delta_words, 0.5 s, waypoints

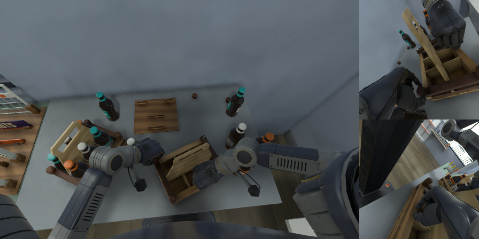R 86 687 124, -5 99 9, -89 -1 -45, 0, tips 15 37 125, 16 58 126, 6 44 74, -9 40 67, -21 39 59. L -94 662 203, 1 100 1, -75 1 -66, 13, tips 15 -27 124, 17 -65 126, 7 -45 70, -10 -42 62, -22 -40 56. Base. Head -6 60. Camera 774, 0 87 50, 100 0 0

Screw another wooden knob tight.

R right 3 down 9 away 1 tipaway 0 open 3t500498500i500503501m500500500l500500500 L away 1 tipaway 0 open 6t501504500i498496500m500500499l500500500 B500500500 E500500
